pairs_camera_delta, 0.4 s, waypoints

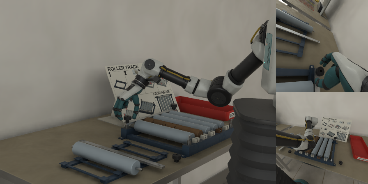R -45 102 1753, -4 98 20, -90 5 -43, 47, tips 15 15 124, 24 78 125, 6 77 125, -10 40 66, -21 39 59. Base. Camera 532, 5 -98 -19

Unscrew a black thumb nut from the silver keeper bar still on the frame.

position x=+0 y=+1 z=-1 rotation rx=-1.7 ry=+35.9 rz=+7.5 thumb thumb_x=+0 thumb_y=+0 thumb_z=+0 index index_x=+0 index_y=+0 index_z=+0 middle middle_x=+0 middle_y=+0 middle_z=+0 ring ring_x=+0 ring_y=+0 ring_z=+0 little little_x=+0 little_y=+0 little_z=+0 | base forward=+0 left=+0 turn_left=+0.0
